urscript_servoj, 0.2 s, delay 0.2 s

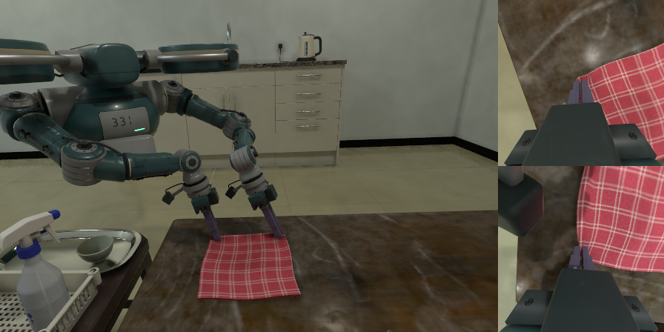R joints 68 -8 -95 71 -119 69 -146, 329 115 21, 16 19 -97, 76 -65 0, 4. L joints 58 39 -75 85 42 -76 80, 446 240 22, 35 20 -91, 51 -86 0, 3. Torso joints 204. Camera 892 -282 468, -68 65 -34, 70 72 -4
servoj([1.1816, -0.1385, -1.6543, 1.2404, -2.0730, 1.2121, -2.5521]) # right
rq_move(244) # right
servoj([1.0123, 0.6781, -1.3149, 1.4839, 0.7410, -1.3326, 1.3903]) # left
rq_move(245) # left
set_torso([0.204])

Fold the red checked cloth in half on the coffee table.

servoj([1.1444, -0.1679, -1.6657, 1.3305, -2.1277, 1.2542, -2.4956]) # right
rq_move(255) # right
servoj([0.9393, 0.8301, -1.3019, 1.7104, 0.7151, -1.3940, 1.5238]) # left
rq_move(249) # left
set_torso([0.205])
